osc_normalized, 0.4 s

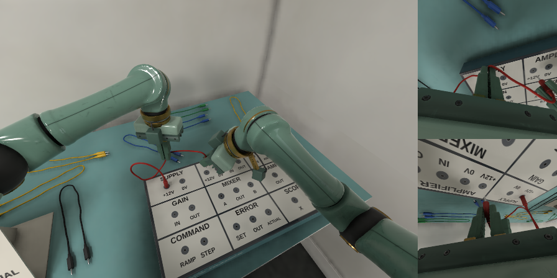R 514 -41 121, 34 50 -80, -83 56 1, 10. L 550 72 116, -11 0 -99, -26 -96 3, 2. Base. Head -7 45. Camera 200 -10 525, 70 -9 -71, -12 -99 0

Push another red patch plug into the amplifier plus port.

[0.001, 0.001, -0.014, 0.000, 0.000, 0.000, 1.00, 0.002, 0.002, -0.012, 0.011, 0.002, -0.001, 1.00, 0.000, 0.000, 0.000, 0.000, 0.000]
